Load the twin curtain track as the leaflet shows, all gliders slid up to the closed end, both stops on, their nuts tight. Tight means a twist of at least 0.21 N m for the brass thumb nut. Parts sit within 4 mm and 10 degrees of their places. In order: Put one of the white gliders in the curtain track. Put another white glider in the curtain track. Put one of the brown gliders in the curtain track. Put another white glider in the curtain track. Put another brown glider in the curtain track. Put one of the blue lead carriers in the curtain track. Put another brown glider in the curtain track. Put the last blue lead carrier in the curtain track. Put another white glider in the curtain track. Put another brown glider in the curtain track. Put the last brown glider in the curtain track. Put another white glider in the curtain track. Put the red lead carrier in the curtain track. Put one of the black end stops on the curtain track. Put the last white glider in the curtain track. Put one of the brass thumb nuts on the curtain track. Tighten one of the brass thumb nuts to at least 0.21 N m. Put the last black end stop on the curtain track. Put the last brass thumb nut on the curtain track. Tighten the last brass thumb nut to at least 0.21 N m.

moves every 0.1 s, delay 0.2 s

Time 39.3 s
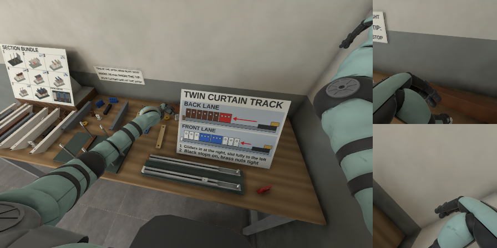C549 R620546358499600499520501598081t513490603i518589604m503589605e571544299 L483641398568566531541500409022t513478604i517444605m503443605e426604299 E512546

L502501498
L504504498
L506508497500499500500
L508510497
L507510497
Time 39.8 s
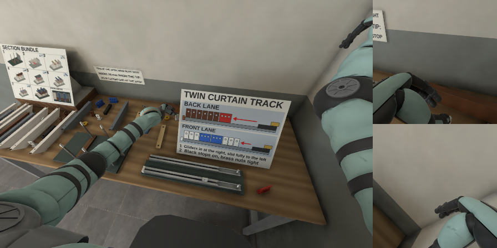C549 R620546358499600499520501598081t513490603i518589604m503589605e571544299 L484643398568566531541500409022t513478604i517444605m503443605e427604298 E512546

L505508498
L502506499
L501504499
L501501499
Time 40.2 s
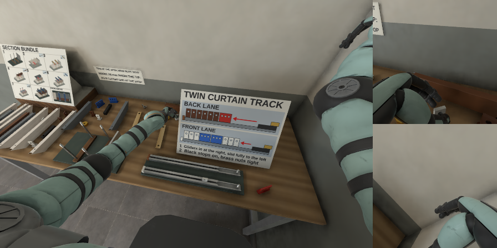C549 R620546358499600499520501598081t513490603i518589604m503589605e571544299 L487648398568566532542500409022t513478604i517444605m503443605e431606298 E512546

L500499499
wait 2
Lt500496500i500504500m500504500
hold
Li500504500m500505500
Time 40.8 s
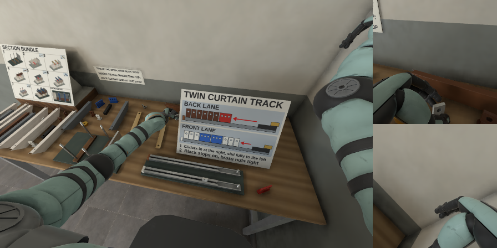C549 R620546358499600499520501598081t513490603i518589604m503589605e571544299 L487649398568566532542500409020t513477604i517444605m503444605e432606298 E512546

Lt500497500i500504500m500505500
Lt500497500i500504500m500505500
Li500504500m500505500
Lt500497500i500504500m500503500
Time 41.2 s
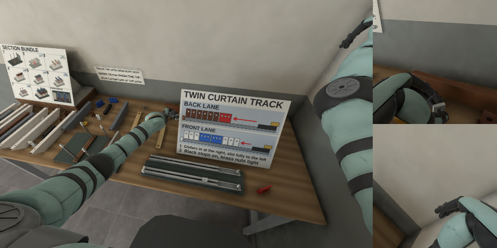C549 R620546358499600499520501598081t513490603i518589604m503589605e571544299 L487649398568566532542500409010t513473604i517450605m504450605e432606298 E512546

Lt500497500
Lt500498500i500501500
Lt500497499i500502499m500502499
Lt500493498i500505498m500504499
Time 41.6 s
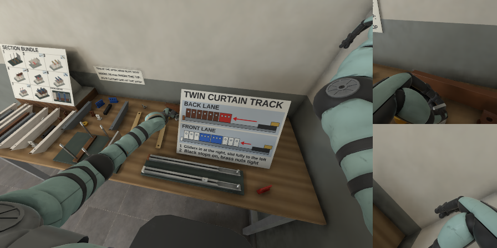C549 R620546358499600499520501598081t513490603i518589604m503589605e571544299 L487649398568566532542500409004t513470604i517453605m504453605e432606298 E512546

Lt500495498m500503499
Lt500497499i500503499
Lt500497499
hold
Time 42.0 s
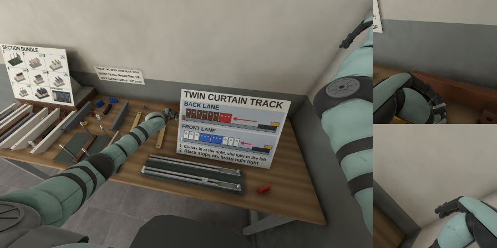C549 R620546358499600499520501598081t513490603i518589604m503589605e571544299 L487649398568566532542500409002t513469604i518454605m503455605e432606298 E512546

Lt500496499
hold
L499496499t501495499
L498492498i500503499e495497503
L494486497
L490480495i500504499
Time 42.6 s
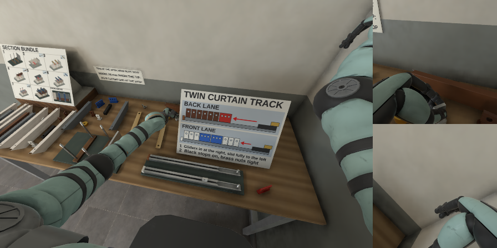C549 R620546358499600499520501598081t513490603i518589604m503589605e571544299 L487649398568566532542500409002t513469604i518454605m503455605e431606298 E512546

L483477491500500500500t500495498m500502499
L474475485t500494498
L476479486i499505498
L488489492
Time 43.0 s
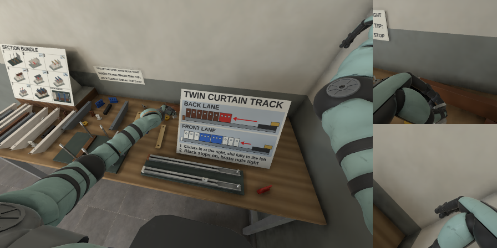C549 R620546358499600499520501598081t513490603i518589604m503589605e571543298 L482642396568566532542500409001t513469604i518454605m503455605e424605296 E512546

L497496498500500500500t501494498
hold
hold
hold
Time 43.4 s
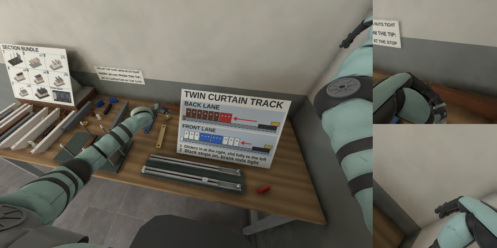C549 R620546358499600499520501598081t513490603i518589604m503589605e571543299 L476636393568566532543500409001t513469604i517454605m503455605e417605294 E512546

L492493483501502500500
L485488467501504500500
L487488457501506500500e465499475
L491492453501507500500
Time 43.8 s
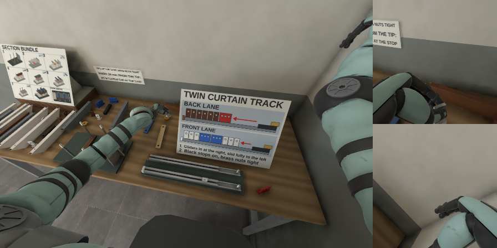C549 R620546358499600499520501598081t513490603i518589604m503589605e571543298 L474635388568566531541501409001t513468604i517454605m503455605e410606288 E512546

L494494451500508500500
L495494451500509500500
L496494451501509500500
L499495452501508499500
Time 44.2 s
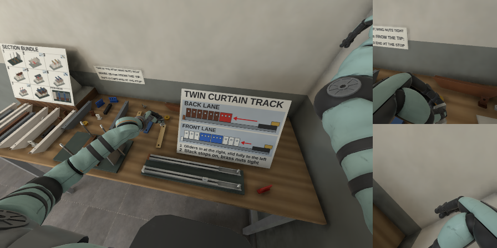C549 R620545358499600499520501598081t513490603i518589604m503589605e571543299 L470632370570566526533502406001t513468604i517454605m503455605e400605279 E512546

L509496455500509499500e485494479
L520497459501510500500
L528498462501510500500
L533498464501510500500
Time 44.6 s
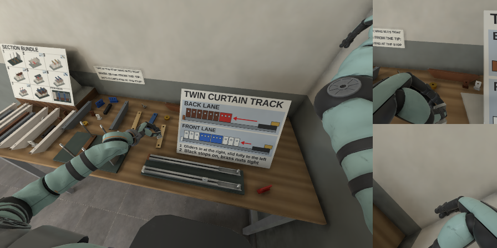C549 R620546358499600499520501598081t513490603i518589604m503589605e571543299 L470630350573566518521503402001t513468604i517454605m503455605e390603266 E512546

L534498464501510500500
L533498464501510500500e508508498
L533499465501510500500
L534499466501510500500
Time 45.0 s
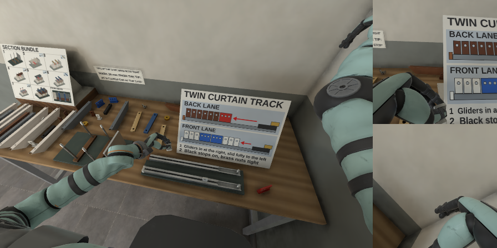C549 R620546358499600499520501598081t513490603i518589604m503589605e571543299 L485630332575566508505506400001t513468604i517455605m503455605e393608261 E512546

L537500471500509500500
L541501476500509500500
L543501479501509500500
L544501480501508500500e531514510
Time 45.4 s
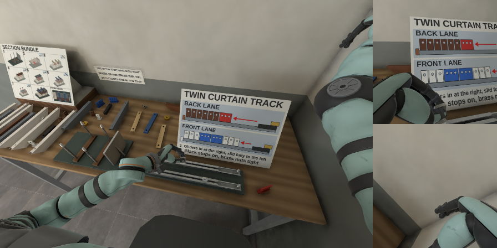C549 R620546358499600499520501598081t513490603i518589604m503589605e571543299 L501630318575566498491507401001t513468604i517455605m503455605e403615261 E512546

L544502481501508500500
L544502481501508500500
L541503482501507500500
L537506484500506500500
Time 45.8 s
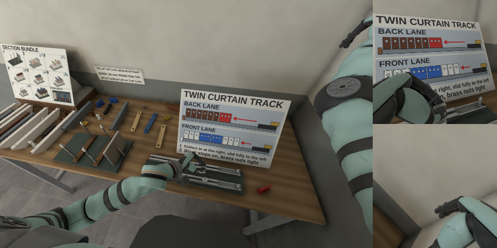C549 R620546358499600499520501598081t513490603i518589604m503589605e571543299 L518632310574566491481508402001t513468604i517455605m503455605e413620264 E512546

L527513489500504500500
L517518493e512503500
L509516496
L504511498
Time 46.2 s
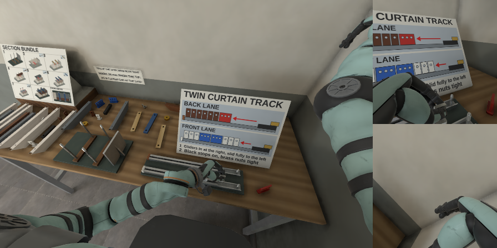C549 R620546358499600499520501598081t513490603i518589604m503589605e571543299 L535637303573567485472509404001t513468604i517455605m503456605e427624265 E512546

L501506499
hold
hold
hold
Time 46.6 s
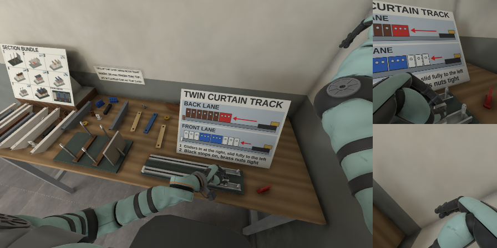C549 R620546358499600499520501598081t513490603i518589604m503589605e571543299 L537642302573567485472509404001t513468604i517455605m503456604e428625264 E512546

hold
hold
hold
L499499500
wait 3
L499499499500500499500
L499500499501501498500
L498501499502501497500
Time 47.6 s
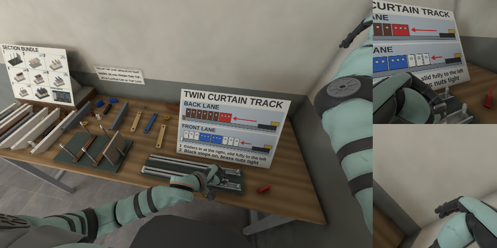C549 R620546358499600499520501598081t513490603i518589604m503589605e571543299 L537642303573567485472509404001t513468604i517455605m503456604e428624264 E512546

L496503499502500496500
L496504499501500497500
L498503499
L500503499
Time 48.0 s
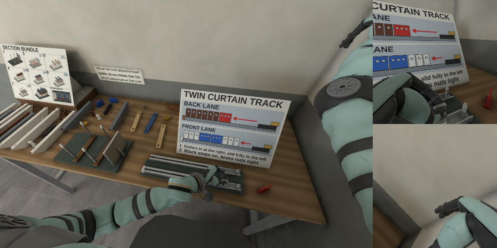C549 R620546358499600499520501598081t513490603i518589604m503589605e571543299 L536643303576564485472512405001t513468604i517455605m503456604e426624263 E512546

L500503499
L500498499
hold
hold
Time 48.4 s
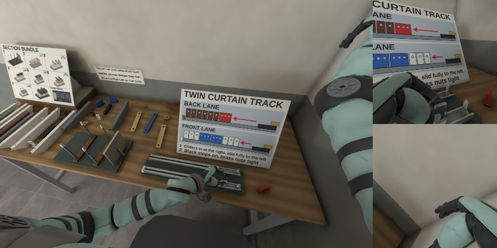C549 R620546358499600499520501598081t513490603i518589604m503589605e571543299 L536644303576563485472512405000t514468604i517455605m503456604e426624262 E512546

hold
hold
L499499499
Lt499495499i500504499
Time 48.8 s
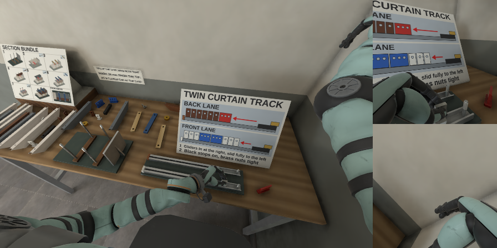C549 R620546358499600499520501598081t513490603i518589604m503589605e571543299 L536644303576563485472512405000t514468604i517455605m503455604e426624262 E512546

L499498499500501499500
L499498499499501499500
L499499499498501500500
L498500500498501500500
L499501499t499496499i500503499
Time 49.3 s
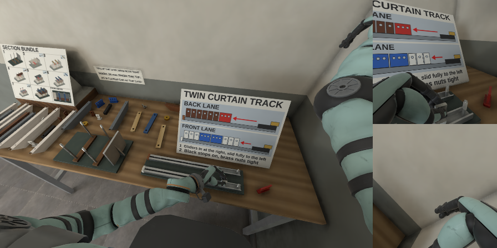C549 R620546358499600499520501598081t513490603i518589604m503589605e571543299 L536644302577562484471511405001t513468604i518455605m503455605e425624263 E512546

L499503499t499497499i500502499
L499504499m500501500
L500498500t498498499i500501500
L500496500
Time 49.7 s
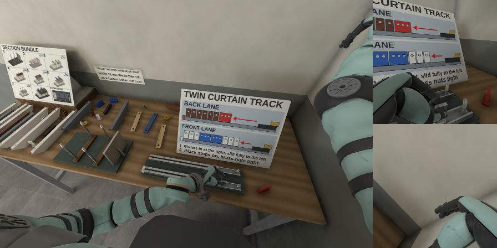C549 R620546358499600499520501598081t513490603i518589604m503589605e571543299 L536644302577562482470510405001t514469604i518455605m503455605e424624264 E512546

Lt498497499
hold
hold
hold
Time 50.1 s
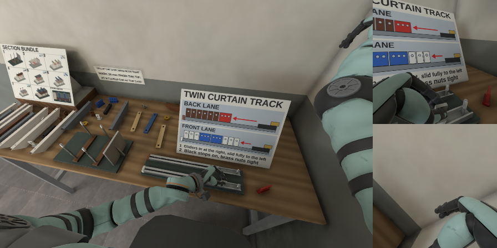C549 R620546358499600499520501598081t513490603i518589604m503589605e571543299 L536644302577562482470510405002t513469604i518455605m503455605e424624264 E512546

hold
L499498500t500498499
L499497500i500501499
L500497499499499500500
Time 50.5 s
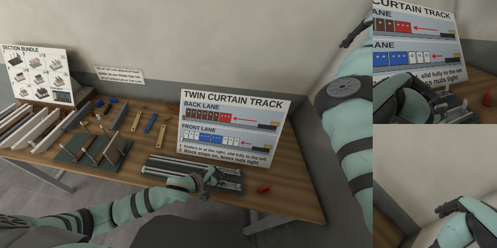C549 R620546358499600499520501598081t513490603i518589604m503589605e571543299 L536644302577562483470510405002t513469604i518455605m503455605e424624264 E512546

L500497499497498500500t500497499
L499498499496497500500t500496499
L499498499496497500500i500502500m500502499
L500498499496497500500t500496499
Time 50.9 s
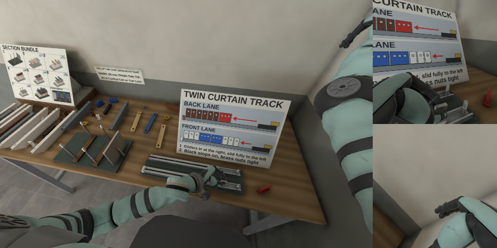C549 R620546358499600499520501598081t513490603i518589604m503589605e571543299 L536643302577562482472508404002t513469604i518455605m503455605e425624263 E512546

L500499499497497500500
L500499499498498500500i499502499
hold
hold
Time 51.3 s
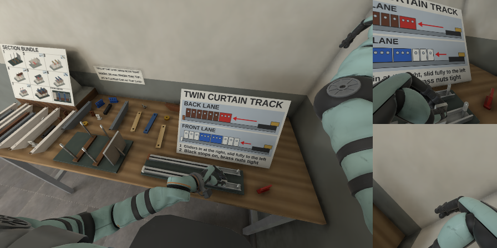C549 R620546358499600499520501598081t513490603i518589604m503589605e571543299 L536643302578561482476502403001t513469604i518455605m503455605e426625261 E512546

hold
L499499500
hold
L499500500
L500502500
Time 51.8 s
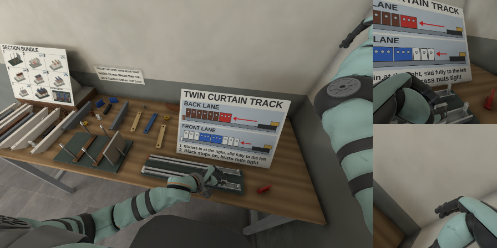C549 R620546358499600499520501598081t513490603i518589604m503589605e571543299 L536643303578561482477501403001t513469604i517455605m503455605e426625261 E512546

L500503499
L500503499
L499502499
L499502499
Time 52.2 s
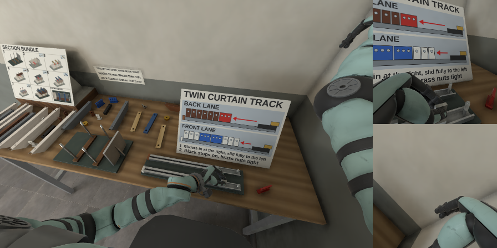C549 R620546358499600499520501598081t513490603i518589604m503589605e571543299 L536645303578561482477501403001t513469604i517455605m503455605e427625261 E512546

hold
hold
hold
hold
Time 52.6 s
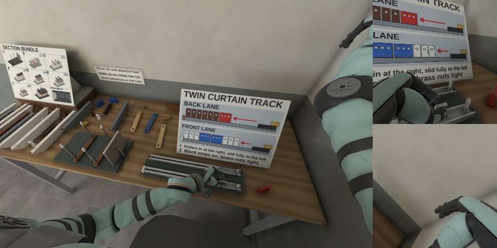C549 R620546358499600499520501598081t513490603i518589604m503589605e571543299 L536646303578561482477501403001t513469604i517455605m503455605e427625261 E512546

L498498499
L496498500
L494499500
L494499500
L494498500
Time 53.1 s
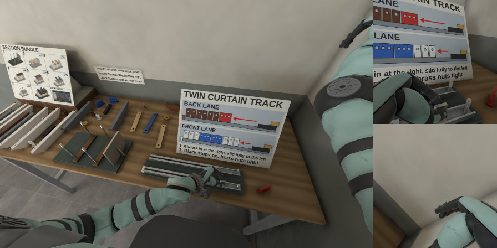C549 R620546358499600499520501598081t513490603i518589604m503589605e571543299 L535646303578561482477501403001t513469604i517455605m503455605e426625261 E512546

L494498500
L494499500
L494499500
L494499500
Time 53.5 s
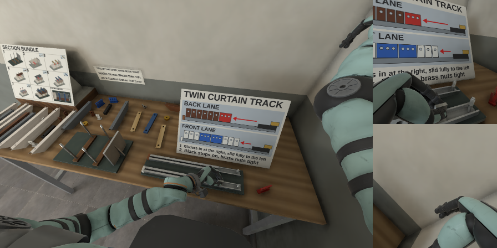C549 R620546358499600499520501598081t513490603i518589604m503589605e571543299 L533646303578561482477501403001t513469604i517455605m503455605e423624261 E512546

L494499500
L494499501
L494499501
L494498500
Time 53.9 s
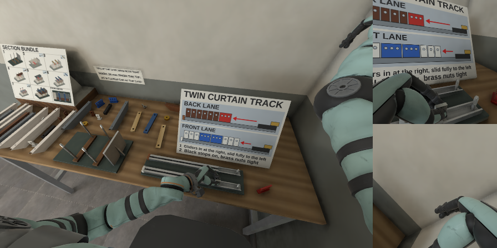C549 R620546358499600499520501598081t513490603i518589604m503589605e571543299 L530646304578561482477501403001t513469604i517455605m503455605e421624261 E512546

L494498500
L494499500
L494499500
L495499500
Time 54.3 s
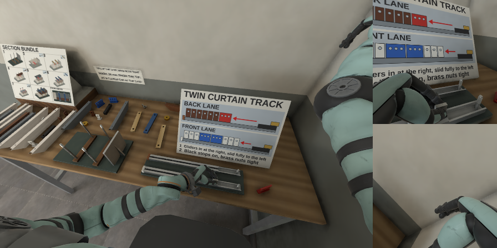C549 R620546358499600499520501598081t513490603i518589604m503589605e571543299 L528646304578561482477502403001t513469604i517455605m503455605e419623261 E512546

L497499500
hold
hold
Lt499497499
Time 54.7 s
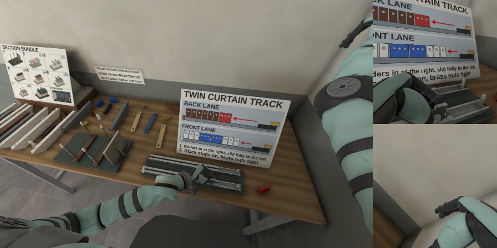C549 R620546358499600499520501598081t513490603i518589604m503589605e571543299 L526646305578561482477501403001t513469604i517455605m503455605e417622261 E512546

Lt500499500i500501500m500501500
Lt500501500i500499500m500499500
Lt500501500
Lt500502500i500498500m500498500
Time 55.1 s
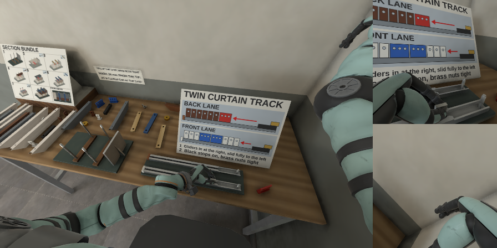C549 R620546358499600499520501598081t513490603i518589604m503589605e571543299 L526646305578561482477501403002t513469604i517455605m503455605e417622261 E512546

Lt500503500i500497500m500497500
Lt500503500i500497500m500497500
Li500496500m500495500
hold
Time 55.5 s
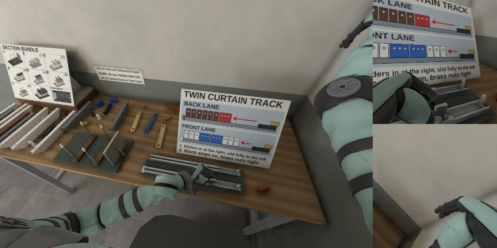C549 R620546358499600499520501598081t513490603i518589604m503589605e571543299 L526646305578561482477501403007t513472604i517452605m503452605e417622261 E512546

Li500497500
L499498499
L499495499
L500491499
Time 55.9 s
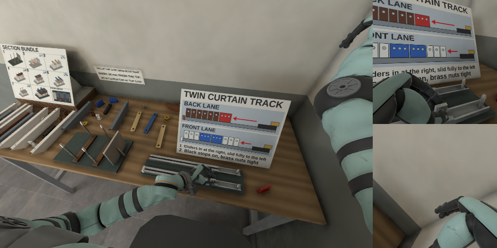C549 R620546358499600499520501598081t513490603i518589604m503589605e571543299 L526646305578561482477501403012t513473604i517448605m503448605e417622261 E512546

L500486499e499498507
L498482500
L490480506501500500500
L482481511502500500500
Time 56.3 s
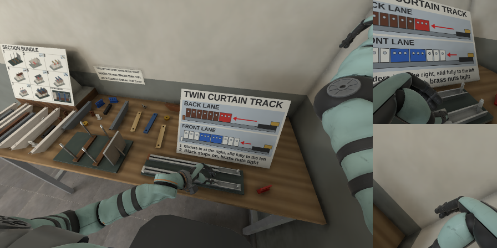C549 R620546358499600499520501598081t513490603i518589604m503589605e571543299 L525641305577561482477501403013t513473604i517448605m503448605e416621263 E512546

L485488509
L494495503
hold
hold
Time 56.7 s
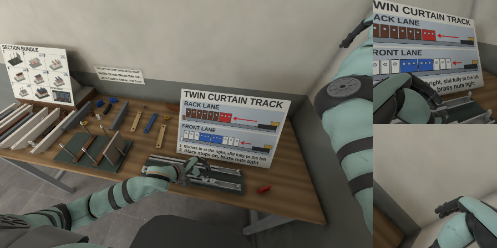C549 R620546358499600499520501598081t513490603i518589604m503589605e571543299 L520636308577561483477503403013t513473604i517448605m503448605e411618266 E512546

hold
hold
L483492509502501500500
L467484519504501501500
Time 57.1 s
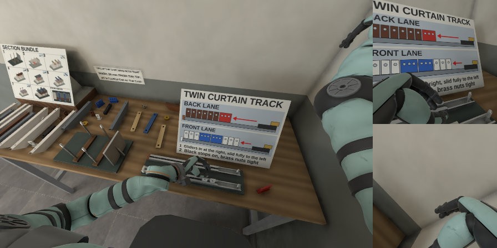C549 R620546358499600499520501598081t513490603i518589604m503589605e571543299 L520636309577561483477503403013t513473604i517448605m503448605e411618266 E512546

L462481522504501501500
L462482522504501500500e464466517
L463482522505501500500
L465481522504501501500
